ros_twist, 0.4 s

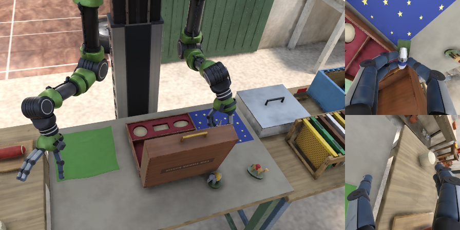R 498 -468 114, 68 -36 -64, 26 -70 66, 126, tips 0 -75 146, 12 74 147, -12 74 147. L 449 213 122, 12 -11 -99, 76 66 2, 16, tips 0 17 145, 12 -16 147, -12 -16 147. Base. Camera 1124 -291 985, -65 28 -71, 32 94 9

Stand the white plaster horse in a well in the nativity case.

right_twist: {linear: {x: 0.001, y: 0.000, z: -0.001}, angular: {x: 0.00, y: 0.00, z: 0.00}}
right_gripper: {position: 0.126}
right_thumb: {thumb_x: 0.000, thumb_y: 0.000, thumb_z: 0.000}
right_index: {index_x: 0.000, index_y: 0.000, index_z: 0.000}
right_middle: {middle_x: 0.000, middle_y: 0.000, middle_z: 0.000}
left_twist: {linear: {x: -0.112, y: -0.137, z: 0.001}, angular: {x: 0.02, y: 0.02, z: -0.52}}
left_gripper: {position: 0.001}
left_thumb: {thumb_x: 0.000, thumb_y: 0.000, thumb_z: 0.000}
left_index: {index_x: 0.000, index_y: 0.000, index_z: 0.000}
left_middle: {middle_x: 0.000, middle_y: 0.000, middle_z: 0.000}
cmd_vel: {linear: {x: 0.000, y: 0.000}, angular: {z: 0.000}}
